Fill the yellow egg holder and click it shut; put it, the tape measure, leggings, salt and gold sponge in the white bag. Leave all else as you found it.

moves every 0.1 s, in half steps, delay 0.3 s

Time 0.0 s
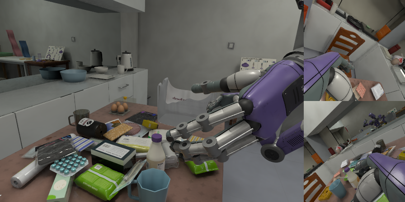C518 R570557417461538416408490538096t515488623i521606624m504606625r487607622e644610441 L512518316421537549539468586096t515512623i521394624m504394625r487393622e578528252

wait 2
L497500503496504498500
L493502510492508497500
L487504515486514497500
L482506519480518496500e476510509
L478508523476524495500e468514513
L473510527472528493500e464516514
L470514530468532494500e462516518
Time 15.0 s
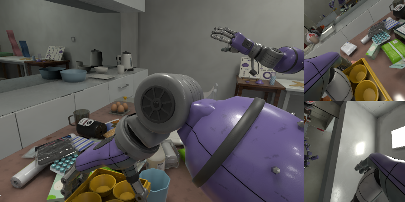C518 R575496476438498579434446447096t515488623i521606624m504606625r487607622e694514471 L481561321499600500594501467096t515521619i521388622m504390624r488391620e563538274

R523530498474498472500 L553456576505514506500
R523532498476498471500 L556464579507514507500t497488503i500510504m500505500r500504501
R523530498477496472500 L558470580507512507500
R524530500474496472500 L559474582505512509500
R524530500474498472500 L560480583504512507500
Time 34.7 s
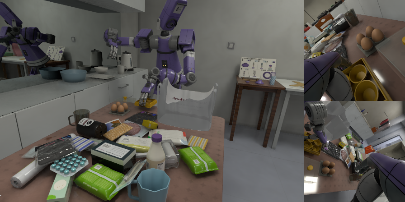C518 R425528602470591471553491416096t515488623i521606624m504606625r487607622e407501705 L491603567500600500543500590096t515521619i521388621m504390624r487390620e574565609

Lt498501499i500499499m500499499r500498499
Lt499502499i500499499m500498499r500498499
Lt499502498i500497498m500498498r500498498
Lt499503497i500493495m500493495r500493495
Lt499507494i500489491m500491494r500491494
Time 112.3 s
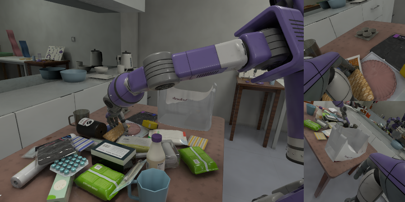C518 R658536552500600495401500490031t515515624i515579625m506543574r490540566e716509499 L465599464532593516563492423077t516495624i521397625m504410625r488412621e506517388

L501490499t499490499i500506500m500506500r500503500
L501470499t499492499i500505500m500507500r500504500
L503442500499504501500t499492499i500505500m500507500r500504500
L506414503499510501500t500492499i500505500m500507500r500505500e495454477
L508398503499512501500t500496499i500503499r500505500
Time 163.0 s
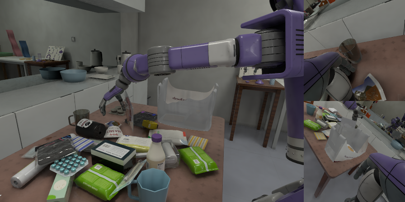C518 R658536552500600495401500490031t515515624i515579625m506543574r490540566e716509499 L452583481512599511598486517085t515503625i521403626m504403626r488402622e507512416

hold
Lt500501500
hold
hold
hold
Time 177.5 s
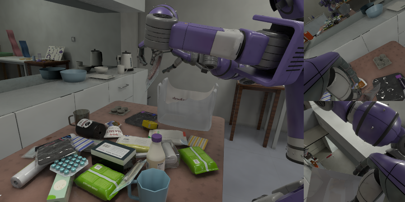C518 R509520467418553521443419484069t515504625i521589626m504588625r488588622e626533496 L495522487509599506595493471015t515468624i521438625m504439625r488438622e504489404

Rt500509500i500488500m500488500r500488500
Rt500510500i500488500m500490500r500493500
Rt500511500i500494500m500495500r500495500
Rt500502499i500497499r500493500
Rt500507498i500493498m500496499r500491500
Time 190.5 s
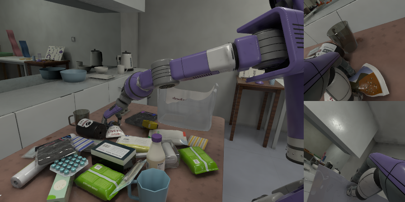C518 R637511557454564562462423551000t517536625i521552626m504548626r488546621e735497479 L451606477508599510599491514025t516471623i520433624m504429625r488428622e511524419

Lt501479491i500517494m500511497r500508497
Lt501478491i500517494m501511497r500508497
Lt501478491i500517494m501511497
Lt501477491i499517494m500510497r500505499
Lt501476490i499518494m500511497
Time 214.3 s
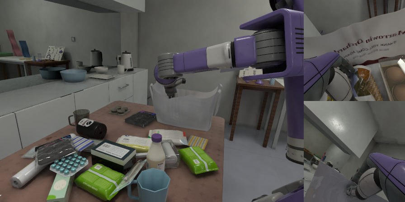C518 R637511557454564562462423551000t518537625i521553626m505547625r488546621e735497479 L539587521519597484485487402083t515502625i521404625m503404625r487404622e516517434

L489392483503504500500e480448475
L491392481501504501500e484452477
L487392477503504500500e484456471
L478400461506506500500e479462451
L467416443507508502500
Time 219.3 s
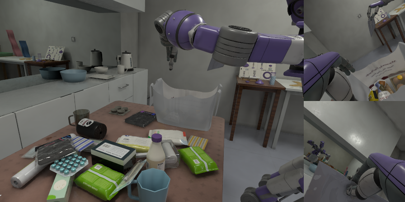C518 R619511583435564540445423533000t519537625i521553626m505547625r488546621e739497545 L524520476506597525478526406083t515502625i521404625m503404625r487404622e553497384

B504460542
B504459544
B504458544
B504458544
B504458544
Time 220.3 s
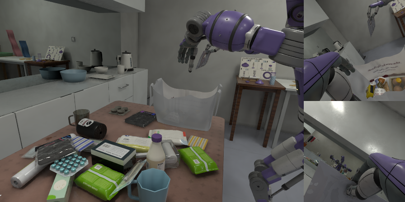C518 R596511598425564516437423513000t519537625i521553626m505547625r488546621e721497603 L542520466497597526510526404083t515502625i521404625m503404625r487404622e601497389

B504460543
L499502499 B503460542
B503460542
B504461541
B504461540
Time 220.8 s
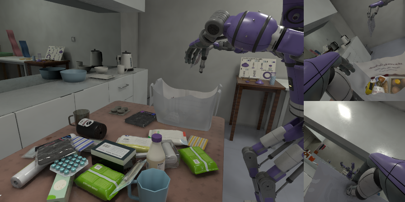C518 R583511602423564504436423503000t519537625i521553626m505547625r488546621e706497627 L551520463493597525525526407083t515502625i521404625m503404625r487404622e621497397

B504462539
B503463539
B503465537
B503466535
B503467535
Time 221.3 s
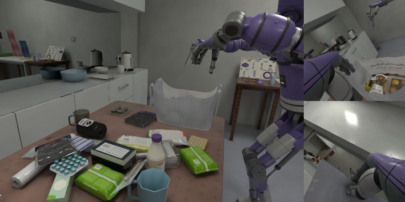C518 R572511605424564493436423494000t519537625i521553626m505547625r488546621e689497647 L560520463490597523539526411083t515502625i521404625m503404625r487404622e639497407

B503468533
B502470531
B502472530
B502473529
B502474527
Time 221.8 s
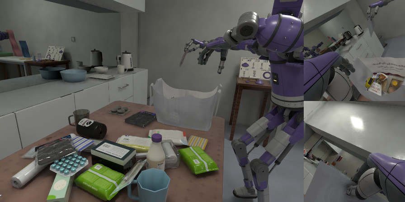C518 R562511606425564485437423487000t519537625i521553626m505547625r488546621e676497659 L566520463487597522548526416083t515502625i521404625m503404625r487404622e650497415

B502476525
B502478523
B502480521
B501481520
B501483517
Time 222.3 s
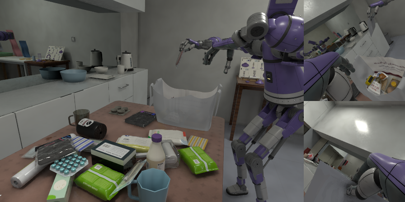C518 R553511605427564476439423480000t519537625i521553626m505547625r488546621e659497672 L573520464485597521557526422083t515502625i521404625m503404625r487404622e662497426

B501485515
B501487513
B501490511
B501492509
B500493507
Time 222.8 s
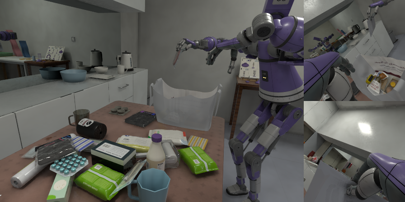C518 R548511604429564472440423476000t519537625i521553626m505547625r488546621e649497678 L577520464484597520562526426083t515502625i521404625m503404625r487404622e668497433

B500495505
B500497503
hold
B501499502
B501497504
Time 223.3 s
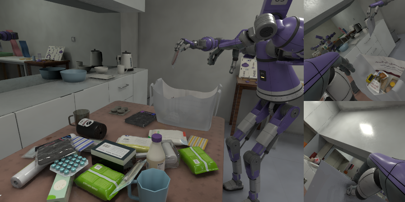C518 R546511604429564470441423475000t519537625i521553626m505547625r488546621e646497680 L578520465483597519564526427083t515502625i521404625m503404625r487404622e670497435

B501494506
B502491508
B503489511
B504487513
B504486515
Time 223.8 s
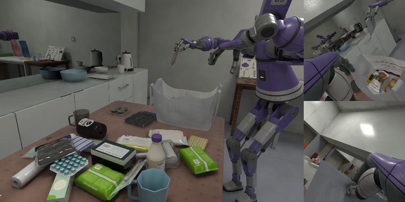C518 R545511603430564469441423474000t519537625i521553626m505547625r488546621e643497681 L579520465483597519565526428083t515502625i521404625m503404625r487404622e671497437

B504484517
B505482519
B506480521
B506478524
B507476526
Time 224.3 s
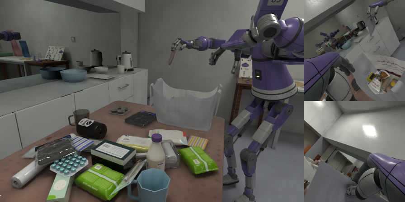C518 R539511602431564466443423471000t519537625i521553626m505547625r488546621e635497684 L580520465482597518568526432083t515502625i521404625m503404625r487404622e674497442

B508474527
B508472529
B508471530
B509470532
B509469533
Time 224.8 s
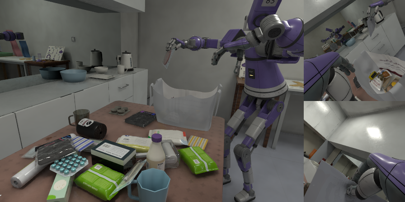C518 R530511599435564460446423466000t519537625i521553626m505547625r488546621e618497689 L583520466480597516574526438083t515502625i521404625m503404625r487404622e678497451

B510467535
B510466536
B511464538
B511463539
B511462540
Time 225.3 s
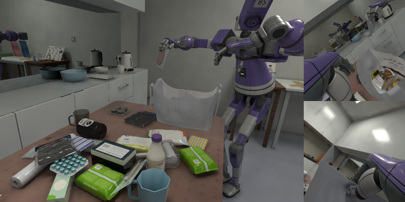C518 R518511593440564452450423460000t519537625i521553626m505547625r488546621e595497693 L586520468478597514581526448083t515502625i521404625m503404625r487404622e683497464

B511462541
B512460542
B512460542
B513459543
B513459543
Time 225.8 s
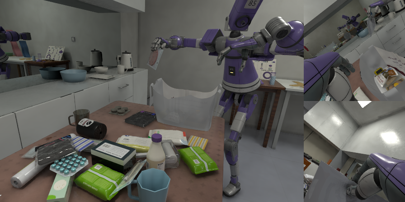C518 R504511585448564444457423453000t519537625i521553626m505547625r488546621e566497695 L590520471477597511588526460083t515502625i521404625m503404625r487404622e686497481

B513459544
B512459544
B512459544
B512458544
B513458544
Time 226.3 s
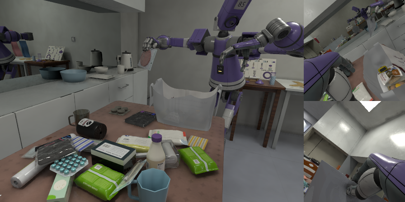C518 R489511572458564436465423446000t519537625i521553626m505547625r488546621e528497690 L594520475475597506594526476083t515502625i521404625m503404625r487404622e687497503

B513459544
B513459543
B512459543
B512460542
B512461541
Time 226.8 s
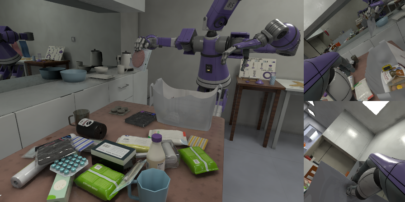C518 R479511559468564430474423442000t519537625i521553627m505547625r488546621e504497684 L597520479475597503596526490083t515502625i521404625m503404625r487404622e685497518

B512461541
B511462541
B511463539
B511464538
B510465537
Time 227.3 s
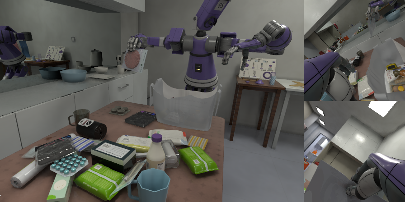C518 R470511545479564426483423438000t519537625i521553627m505547625r488546621e475497671 L599520483474597499597526505083t515502625i521404625m503404625r487404622e680497535

B509467535
B509469533
B509470532
B509472530
B508472529
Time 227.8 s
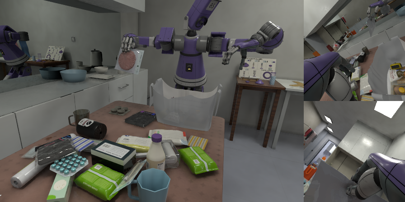C518 R464511530490564424492423436000t520537625i521553627m505546625r488546621e448497654 L601520488475597495595526519083t515502625i521404625m503404625r487404622e672497553

B507474527
B506477525
B506478523
B506480521
B506482519
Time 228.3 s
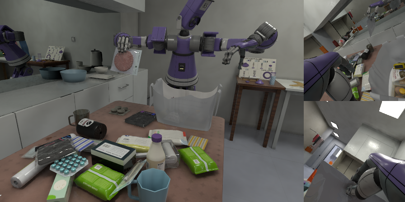C518 R461511520497564423498423436000t520537625i521554627m505546625r488546621e435497643 L601520490476597493593526527083t515502625i521404625m503404625r487404622e667497561

B505484517
B504486515
B503488513
B502490511
B502492508
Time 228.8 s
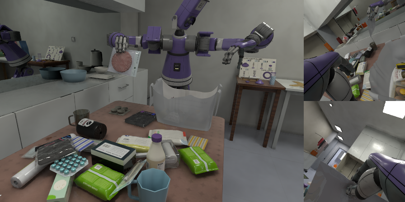C518 R460511512503564423503423436000t520537625i521554627m505546625r488546621e425497632 L601520492476597491590526534083t515502625i521404625m503404625r487404622e661497568

B501494505
B501497503
hold
hold
hold
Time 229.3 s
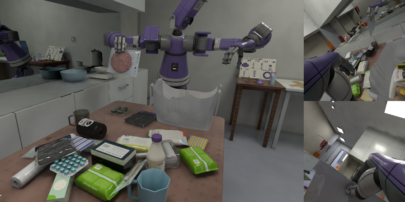C518 R459511509505564423505423436000t520537625i521554627m505546624r488545621e420497627 L601520494476597490589525537083t515502625i521404625m503404625r487404622e659497572

hold
hold
hold
hold
hold
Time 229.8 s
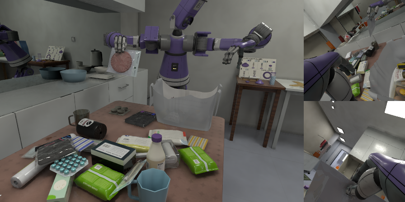C518 R460511508505564423505423436000t520537625i521554627m505546624r488545621e420497627 L602520494476597490589526537083t515502625i521404625m503404625r487404622e659497572

hold
hold
hold
hold
hold
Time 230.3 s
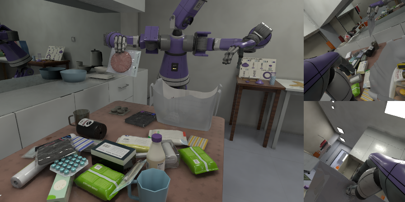C518 R460511508505564423505423436000t520537625i521554627m505546624r488545621e419497627 L602520494476597490589526537083t515502625i521404625m503404625r487404622e659497572

hold
hold
hold
hold
hold
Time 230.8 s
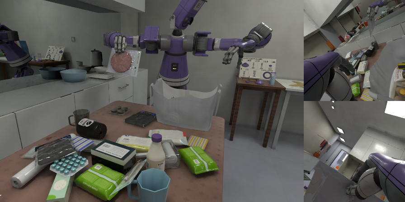C518 R460511508505564423505423436000t520537625i521554627m505546624r488545621e419497627 L602520494476597490589526537083t515502625i521404625m503404625r487404622e659497572

hold
hold
hold
hold
hold
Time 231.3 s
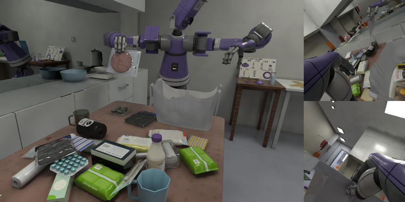C518 R460511508505564423505423436000t520537625i521554627m505546624r488545621e419497627 L602520494476597490589526537083t515502625i521404625m503404625r487404622e659497572

hold
hold
hold
hold
hold
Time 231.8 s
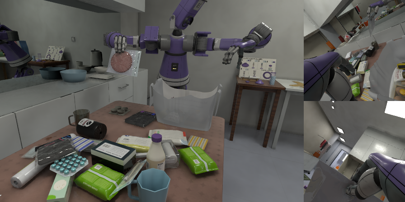C518 R460511508505564423505423436000t520537625i521554627m505546624r488545621e419497627 L602520494476597490589526537083t515502625i521404625m503404625r487404622e659497572

hold
hold
hold
hold
hold
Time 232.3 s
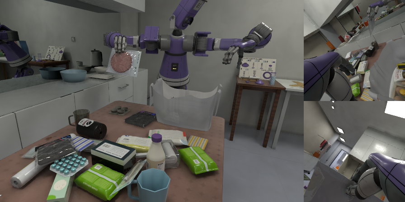C518 R460511508505564423505423436000t520537625i521554627m505546624r488545621e419497627 L602520494476597490589526537083t515502625i521404625m503404625r487404622e659497572

hold
hold
hold
hold
hold
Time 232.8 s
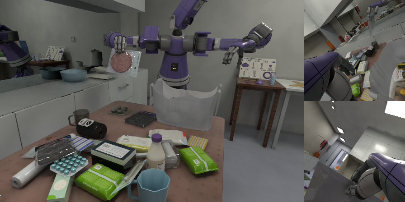C518 R460511508505564423505423436000t520537625i521554627m505546624r488545621e419497627 L602520494476597490589526537083t515502625i521404625m503404625r487404622e659497572

hold
hold
hold
hold
hold
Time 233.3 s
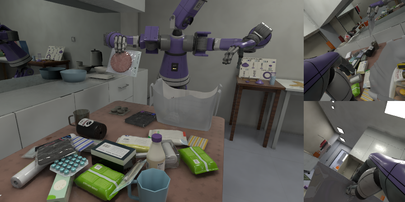C518 R460511508505564423505423436000t520537625i521554627m505546624r488545621e419497627 L602520494476597490589526537083t515502625i521404625m503404625r487404622e659497572

hold
hold
hold
hold
hold
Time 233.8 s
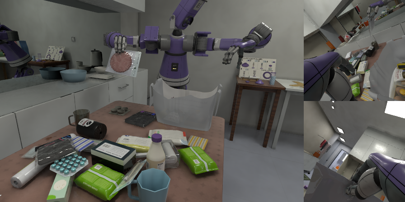C518 R460511508505564423505423436000t520537625i521554627m505546624r488545621e419497627 L602520494476597490589526537083t515502625i521404625m503404625r487404622e659497572

hold
hold
hold
hold
hold
